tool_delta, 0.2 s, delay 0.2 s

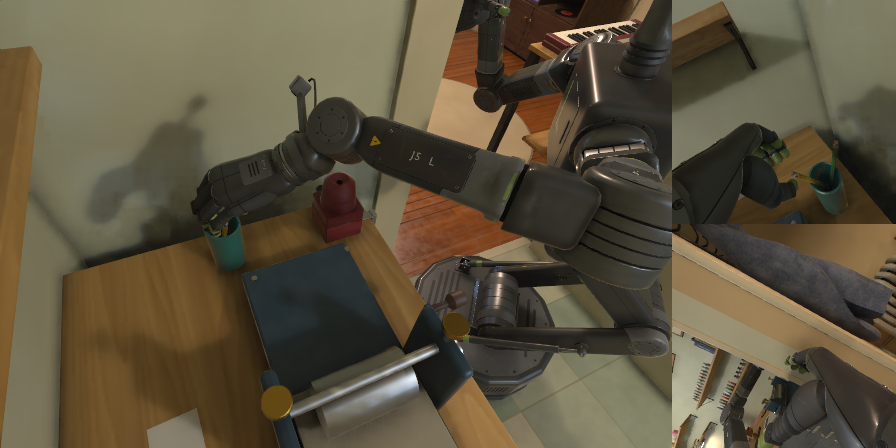R 317 300 858, 2 -17 -98, -100 8 -3, 96, tips 15 -12 123, 21 106 124, 4 106 125, -13 107 122, -28 104 102. L -139 427 387, -33 93 16, 89 26 38, 32, tips 15 -24 124, 21 -71 125, 4 -70 125, -12 -70 122, -27 -73 109. Camera 615, 4 76 65, 100 -6 0

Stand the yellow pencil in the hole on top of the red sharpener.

R500501500500500500500 L502504542500500500489t500494500i500506500m500506500r500508500l500508500
